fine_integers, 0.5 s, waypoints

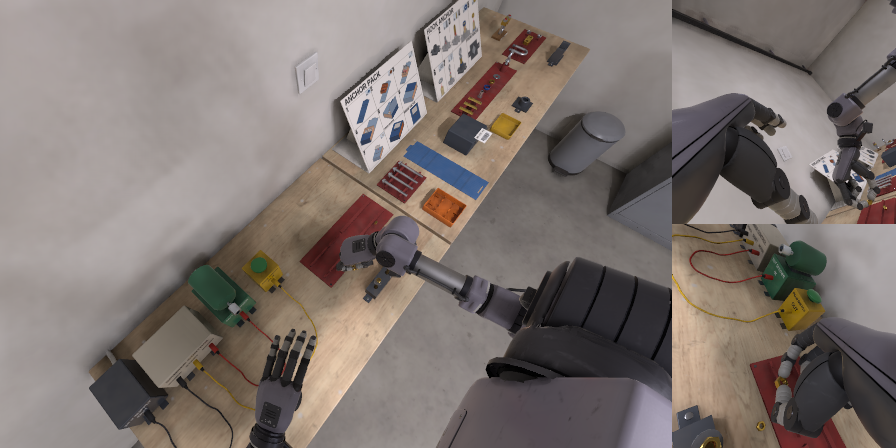R 338 -304 915, -1 0 -100, 79 62 -1, 2, tips 15 33 108, 22 56 109, 5 44 65, -12 42 57, -28 39 52. L 275 -42 1079, 31 -85 -42, -15 40 -91, 96, tips 15 12 123, 26 -105 124, 5 -106 125, -16 -106 122, -40 -102 103. Base. Head -52 63. Camera 199 -50 1754, 28 -36 -89, -78 -62 0
33782,-30423,91492,-13740,-28217,106,209,1506,3327,10775,2170,5624,10941,500,4448,6471,-1171,4238,5683,-2755,3929,5169,27513,-4153,107928,-4387,24663,-15673,9600,1503,1200,12308,2592,-10544,12443,500,-10620,12530,-1612,-10634,12168,-3973,-10203,10318,0,0,0,-9002,10988

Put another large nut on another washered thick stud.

26880,-37706,92718,-13979,-28078,-48,0,1648,3716,10599,2172,5243,10745,500,4456,6472,-1148,4148,5764,-2711,3845,5248,27488,-4165,107941,-4523,24671,-15595,9600,1500,1194,12310,2592,-10540,12445,500,-10616,12531,-1611,-10633,12168,-3972,-10201,10319,2,-5,-1,-8998,10988
